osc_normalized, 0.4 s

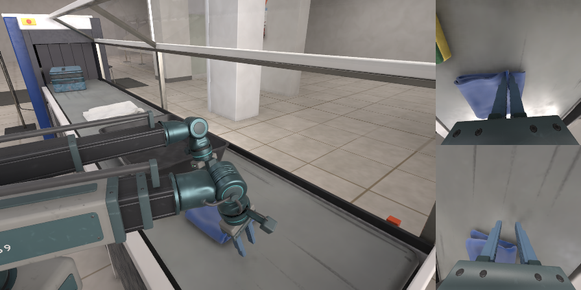R 319 -618 37, 26 -20 -95, -77 55 -33, 30. L 523 -503 32, -9 -24 -97, 81 -58 7, 5. Camera -139 -611 529, 90 13 -42, 13 -99 -1

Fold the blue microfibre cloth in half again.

[0.003, -0.004, 0.004, 0.000, 0.000, 0.000, 0.26, 0.024, -0.052, -0.015, 0.049, -0.028, 0.000, 0.92]
